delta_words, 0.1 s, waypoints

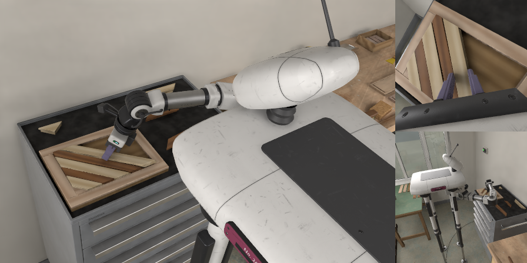R -166 933 905, -40 92 1, 16 6 98, 31. Base. Camera 978, 8 67 74, 99 -12 0

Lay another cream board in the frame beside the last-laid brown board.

R left 8 down 2 near 3 tipnear 1 close 30 B500500500
